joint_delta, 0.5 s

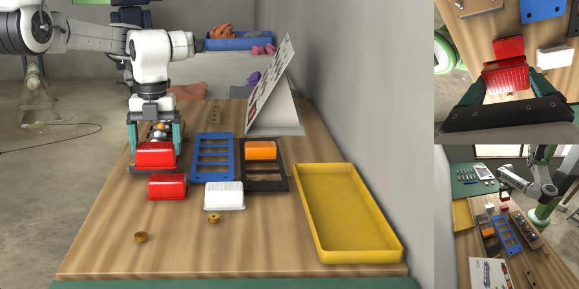R joints -83 77 94 138 -78 -97 25, 580 71 136, 0 0 -100, 98 18 0, 85. Torso joints 474. Base. Camera 937 -939 533, -20 92 -35, 98 20 -3

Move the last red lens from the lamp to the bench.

R664420576433615518390490 B500500500
